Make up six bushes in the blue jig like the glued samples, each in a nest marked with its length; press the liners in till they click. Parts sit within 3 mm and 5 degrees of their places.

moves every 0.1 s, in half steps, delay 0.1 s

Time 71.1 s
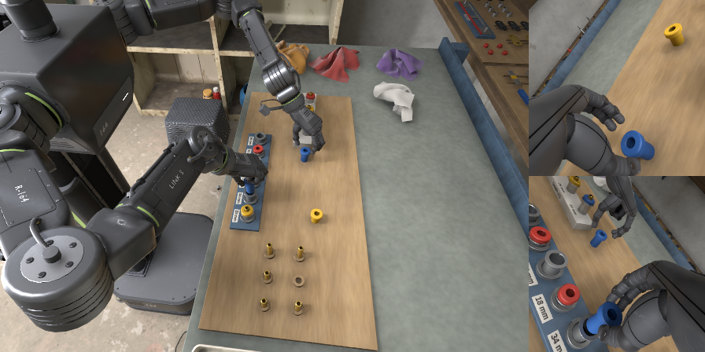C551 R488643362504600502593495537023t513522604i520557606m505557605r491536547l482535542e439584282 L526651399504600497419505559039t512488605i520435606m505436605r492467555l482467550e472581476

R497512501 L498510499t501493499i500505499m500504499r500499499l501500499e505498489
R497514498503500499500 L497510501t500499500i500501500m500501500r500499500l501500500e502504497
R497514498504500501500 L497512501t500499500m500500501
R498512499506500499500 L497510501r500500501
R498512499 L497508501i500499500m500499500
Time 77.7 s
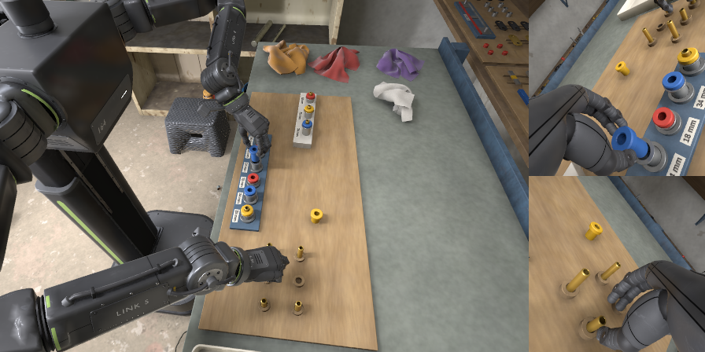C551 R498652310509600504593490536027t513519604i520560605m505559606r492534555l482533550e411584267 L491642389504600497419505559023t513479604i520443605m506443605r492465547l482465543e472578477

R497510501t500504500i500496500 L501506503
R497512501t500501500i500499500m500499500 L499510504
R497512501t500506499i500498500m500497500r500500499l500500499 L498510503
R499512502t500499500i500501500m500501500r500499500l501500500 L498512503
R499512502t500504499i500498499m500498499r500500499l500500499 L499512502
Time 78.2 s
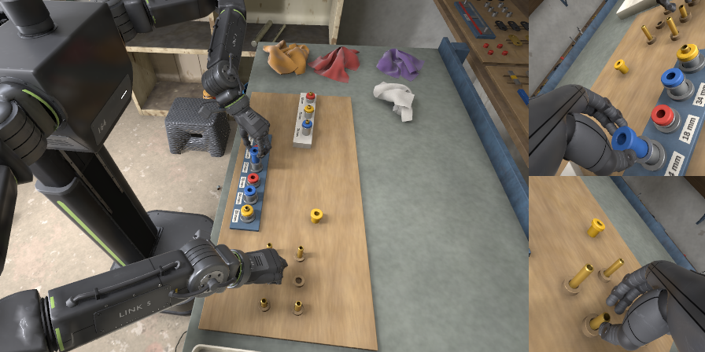C551 R498654310509600504593490536016t513525604i520555605m505554605r492534555l482533550e411585267 L491644389504600497419505559023t513479604i520443605m506443605r492465547l482465543e472579477

R499512502t500499501i500499500m500501500r500500501l500500501 L499512502
Rt500503500i500498500m500498500r500501500l500500499 L499512502
R496504502t500507498i499497499m500496499r500500498l500500498 L499512502
Rt500499500i500500501m500501500r499500500l501500500 L496512502
Ri500501501m500502501r500500501l500500501 L496510502
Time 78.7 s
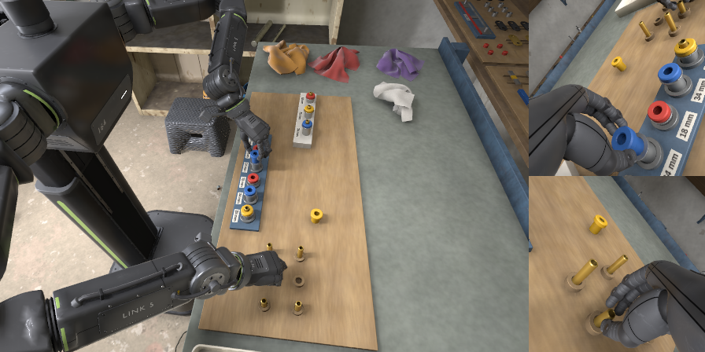C551 R498657310509600504593490536012t513528604i520553605m505552604r492534555l482533549e412585267 L491647389504600497419505559023t513479604i520443605m506443605r492465547l482465543e472581477

L496510502498500499500
L499510502
L499512502
R499498502 L499512502
L499510502
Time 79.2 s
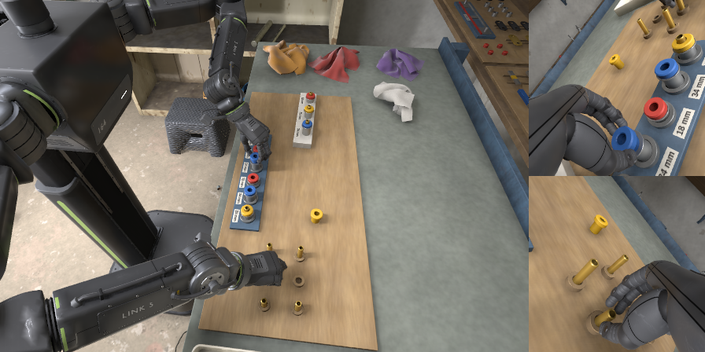C551 R498657310509600504593490536016t513525604i520554606m505554605r492534556l482533550e412586267 L491650389504600497419505559023t513479604i520443605m506443605r492465547l482465543e472583477

L499510502
L499508502
hold
hold
hold
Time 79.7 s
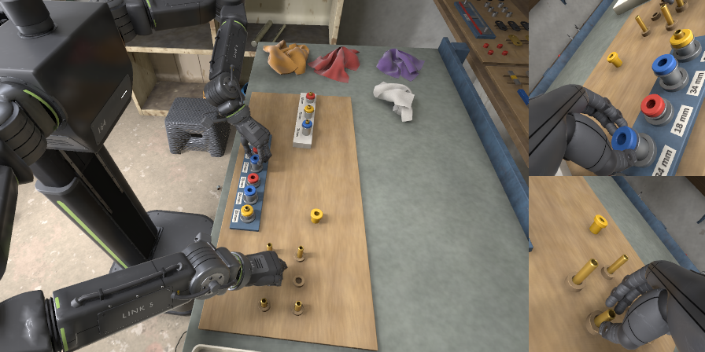C551 R498657310509600504593490536016t513525604i520554606m505554605r492534556l482533550e412586267 L491652389504600497419505559023t513479604i520443605m506443605r492465547l482465543e472585477

R501498503t500502501i500496500m500497500 L499500502502500501500t501490498i499505499m500504499r500499500
Rt500504501i500494500m500495500 L499500502502500504500t500497500i500502500m500502500r500499500
Rt500505500i500494500m500495500 L499500502504500505500t500501500i500499500m500499500r500501500
Rt500506500i500494500m500495500 L499498502t500501500i500499500m500499500r500501500
Rt500503500i500495500m500495500 L499492502502498504500t500501500i500498500m500498500e504484493
R498500503t500501500i500499499m500495500 L499486502502500504500t500502500i500497500m500497500
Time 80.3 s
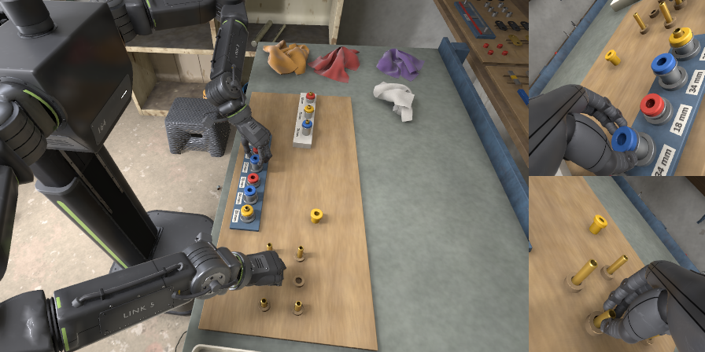C551 R499657310509600504593490536007t512529605i520548606m505548606r492534556l482533550e412586267 L491652389502600499419502559027t513481605i520442606m506441605r492465547l482465543e473584476

Rm500494500 L499480502t500506500i500493500m500494500r500500501l500500501
Rt501509497i499494498m500499498r500500499 L496478502502500501500r500502502l501502502
R499496502t501514496i499491498m500498498r500500497l500500498 L486482510t500504500m500496500r500501505l500502504
R498494503t501514496l501500498 L476490518r500501504l500501503
R498490503t502512496m500497498 L471498522l500500502
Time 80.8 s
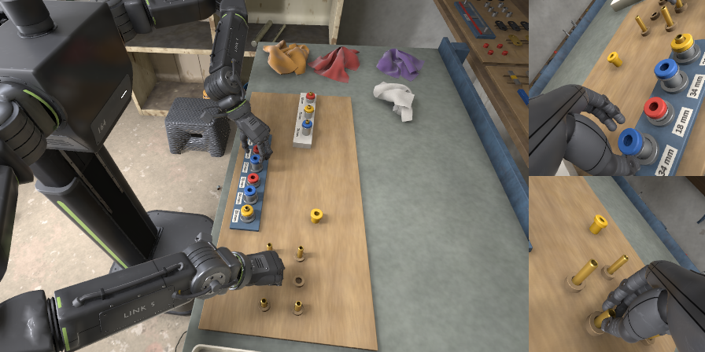C551 R499657310509600504593490536003t512531605i521547606m505545605r492534554l482533549e412585268 L490648390500600500419500558039t513487605i520435606m506435605r492466551l482467546e473581476

R498488503i497491497r500500498l501501498 L472504520r500500502l500500501
R499488502i496490496m500496498r500500498 L481510514l500500501
R499488502 L490512508r500500502l500500501
R499488502t504511497m500497499r500500498l500500498 L498512503r500500503l501500503
R499490502 L499512502
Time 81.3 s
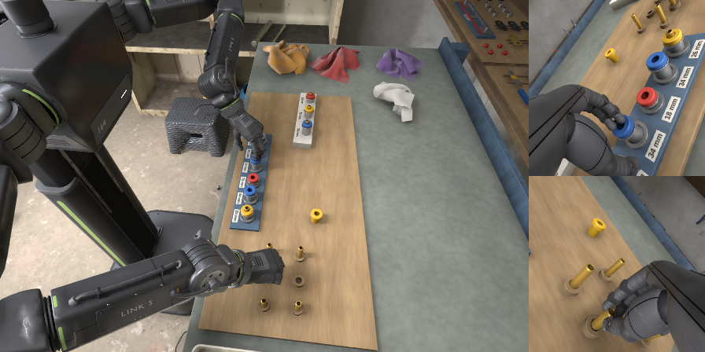C551 R499655310509599504593490536002t511531604i521547606m505544604r492534551l483534547e412585267 L486649393500600500419500558040t513487605i520435606m506435605r492467553l482467548e471582479

R499492502 L499512502
Rt503512496m500499499r500500498l500500498 Li499499500
Lm499499501
hold
Rr500501499l500501499
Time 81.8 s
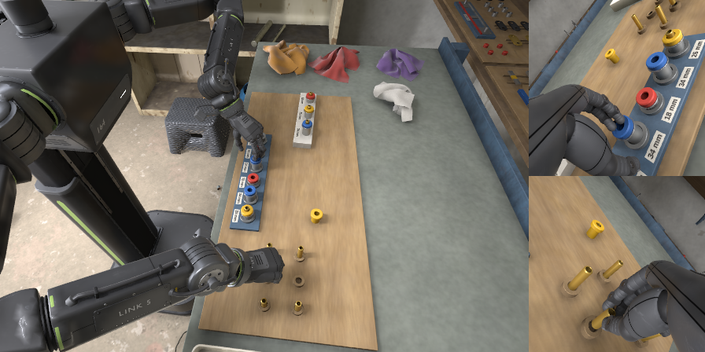C551 R498653310509599504593490536002t512531605i521548606m505544604r492534549l482534544e412585267 L486649392501600499419502558039t513487605i520435605m505435605r492467556l483467550e471583479

Ri497489496 L501508503t500502500i500496500m500495501
Rt503512496 L508492496t500503500i500494501m500494501
Rr499501499 L520478480i500493501m500493501
Rt503513496i497488496 L548476450500500500500e521478449
Rm499498499e500496500 L570482424i500500499m501500500e529480423
Rt504513495i497487495 L584494409499500497500i500502500m500502500
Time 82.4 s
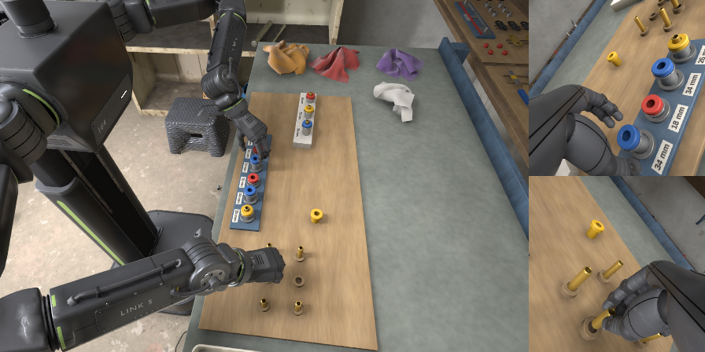C551 R499654310509600504593490536002t512531605i521548607m505545604r491535547l482535543e412585267 L490647389500600500419500558048t513490605i520429606m505429606r492467556l483467550e473580476

L590502404498500496500i500502500
L591508402
Rt504514495 L593510403496500495500
L593508403e511518390
Rt505514495 L593508403496500495500
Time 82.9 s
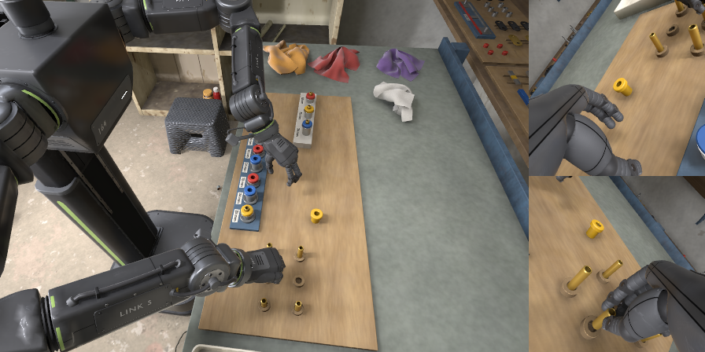C551 R499654310509600504593490536001t512531604i522547606m504544604r491535547l482535543e412584267 L510648368501600499419501559047t513490605i520431606m505431606r492467556l483467550e478582454

L586510410496500495500
L575512423
Ri496487495 L553514446496498495500
L533514469
L513510487
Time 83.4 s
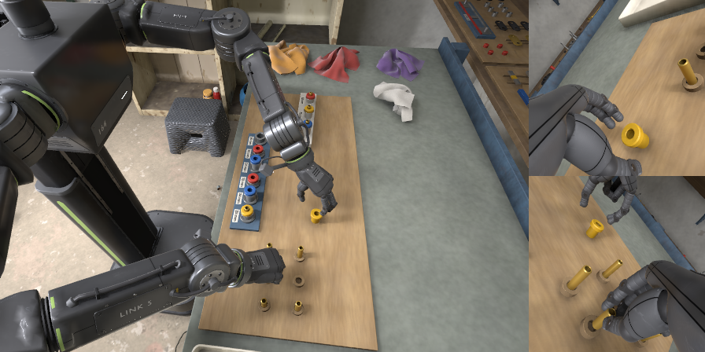C551 R499654310509600504593490536001t512532604i522547606m504544604r491535547l482535543e412584267 L527651349502600498419503559047t513490605i520431606m505431606r492467556l483467550e477588431

hold
hold
hold
Rt506515495i495486494m501499500 L497508505t500497500i500502500m500503500
L497514508t500495500i500504500m500505500
